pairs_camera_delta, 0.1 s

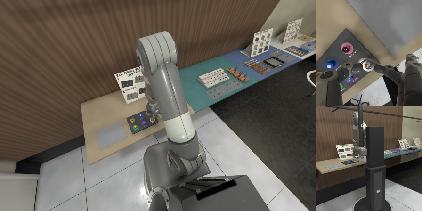R -31 86 920, 4 58 81, 95 24 -21, 27, tips 0 -28 158, 30 107 171, 0 23 160, -30 97 175. Base. Camera 871, 0 -57 -82

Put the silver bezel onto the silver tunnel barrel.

position x=-18 y=+14 z=+0 rotation rx=-0.1 ry=-0.2 rz=+0.1 grip=-15 thumb thumb_x=+0 thumb_y=+5 thumb_z=-2 index index_x=+0 index_y=+1 index_z=-1 middle middle_x=+0 middle_y=-8 middle_z=-3 ring ring_x=+0 ring_y=-3 ring_z=+1 | base forward=+0 left=+0 turn_left=+0.0
